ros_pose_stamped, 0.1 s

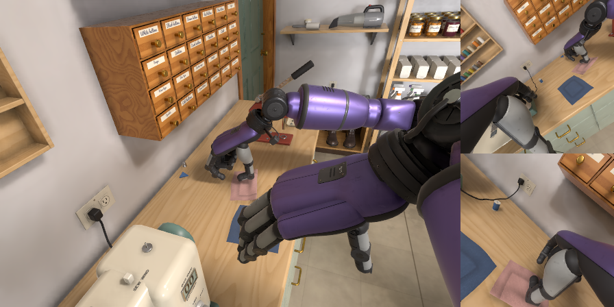R 1120 -384 905, 3 1 -100, 97 23 3, 24, tips 29 46 196, 29 118 198, 10 76 130, -17 70 116, -37 68 104. L 806 -15 1104, 0 0 -100, -100 0 0, 168, tips 26 19 216, 37 -182 218, 7 -183 219, -22 -184 213, -49 -181 180. Camera 796 311 1538, 35 -75 -56, -93 -37 -8
right_pose: {position: {x: 1.1200, y: -0.3838, z: 0.9054}, orientation: {x: 0.620, y: 0.785, z: 0.013, w: 0.007}}
right_gripper: {position: 0.0244}
right_thumb: {thumb_x: 0.0287, thumb_y: 0.0464, thumb_z: 0.1956}
right_index: {index_x: 0.0287, index_y: 0.1178, index_z: 0.1980}
right_middle: {middle_x: 0.0105, middle_y: 0.0760, middle_z: 0.1301}
right_ring: {ring_x: -0.0174, ring_y: 0.0700, ring_z: 0.1160}
right_little: {little_x: -0.0370, little_y: 0.0682, little_z: 0.1045}
left_pose: {position: {x: 0.8057, y: -0.0154, z: 1.1039}, orientation: {x: -0.708, y: 0.707, z: 0.000, w: 0.000}}
left_gripper: {position: 0.1680}
left_thumb: {thumb_x: 0.0264, thumb_y: 0.0186, thumb_z: 0.2162}
left_index: {index_x: 0.0368, index_y: -0.1825, index_z: 0.2183}
left_middle: {middle_x: 0.0070, middle_y: -0.1831, middle_z: 0.2192}
left_ring: {ring_x: -0.0219, ring_y: -0.1839, ring_z: 0.2128}
left_little: {little_x: -0.0490, little_y: -0.1809, little_z: 0.1799}

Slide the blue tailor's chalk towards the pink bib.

right_pose: {position: {x: 1.1244, y: -0.3828, z: 0.9255}, orientation: {x: 0.620, y: 0.784, z: 0.013, w: 0.010}}
right_thumb: {thumb_x: 0.0287, thumb_y: 0.0464, thumb_z: 0.1957}
right_index: {index_x: 0.0290, index_y: 0.1180, index_z: 0.1980}
right_middle: {middle_x: 0.0103, middle_y: 0.0763, middle_z: 0.1305}
right_ring: {ring_x: -0.0175, ring_y: 0.0700, ring_z: 0.1159}
right_little: {little_x: -0.0366, little_y: 0.0683, little_z: 0.1046}
left_pose: {position: {x: 0.8057, y: -0.0156, z: 1.1038}, orientation: {x: -0.708, y: 0.707, z: 0.000, w: 0.000}}
